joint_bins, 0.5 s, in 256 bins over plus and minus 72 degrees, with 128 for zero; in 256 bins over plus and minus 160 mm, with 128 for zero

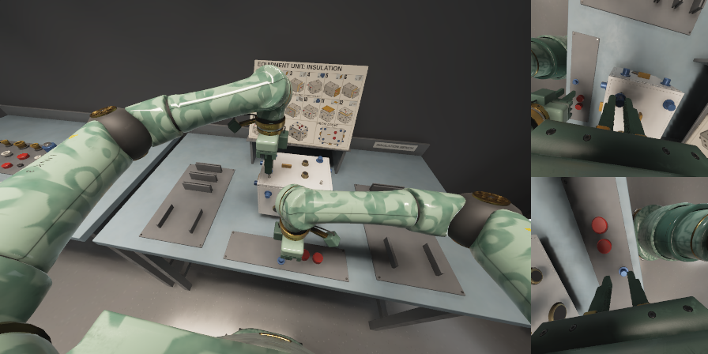R joints 76 16 -96 111 103 -105 38, 340 -15 78, 0 -1 -100, -100 -1 0, 28. L joints 91 19 -80 84 128 -122 17, 503 71 231, -1 1 -100, 100 1 -1, 15. Torso joints 391. Base. Camera 129 14 574, 69 12 -71, 18 -98 0

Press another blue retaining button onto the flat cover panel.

124 122 126 122 123 130 127 65 128 127 128 126 127 128 127 0 128 128 128 128
